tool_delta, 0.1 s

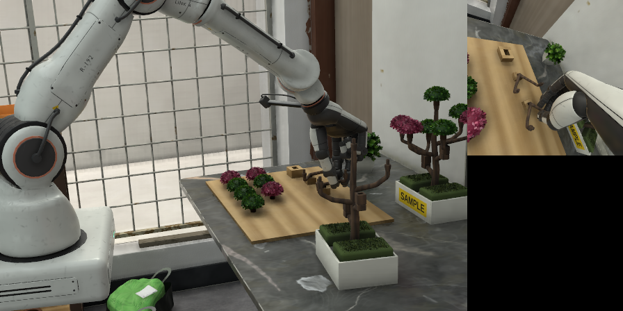R 219 492 1495, 8 98 -21, 67 10 74, 3, tips 22 53 176, 34 77 178, 9 76 178, -14 57 87, -30 57 79. Base. Camera 544, -1 27 96, 100 6 0

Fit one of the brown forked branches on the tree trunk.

R496499492500504500497t501514496i499494498m500494497r500501496l500501497
